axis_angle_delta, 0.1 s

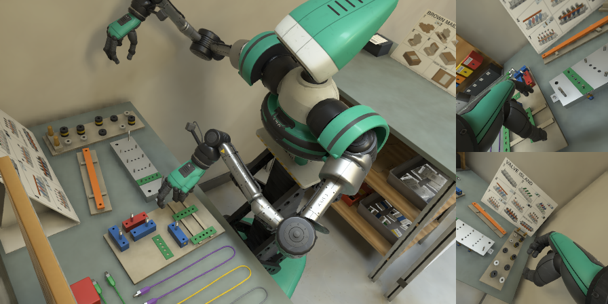R 448 -428 1123, 1 1 -100, 99 10 1, 30, tips 15 24 124, 24 69 125, 6 69 125, -10 40 66, -21 39 59. L 440 3 913, 1 0 -100, -99 -14 -1, 87, tips 15 4 124, 24 -98 126, 6 -98 125, -10 -41 64, -22 -41 58. Base. Camera 800 638 1801, -46 -57 -68, -85 50 16

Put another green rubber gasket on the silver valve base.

right position: 0.0 0.0 0.0; gripper: 3.0; thumb: 0.0 0.0 0.0; index: 0.0 0.0 -0.1; middle: 0.0 0.0 0.0; ring: 0.0 0.0 0.0; little: 0.0 0.0 0.0
left position: -1.4 3.7 -0.2; rotation: 0.35 0.68 0.64 1.0; gripper: 8.7; thumb: 0.0 0.0 0.0; index: 0.0 0.0 0.0; middle: 0.0 0.0 0.0; ring: 0.0 0.0 0.1; little: 0.0 0.1 0.0
base: 0.0 0.0 0.0
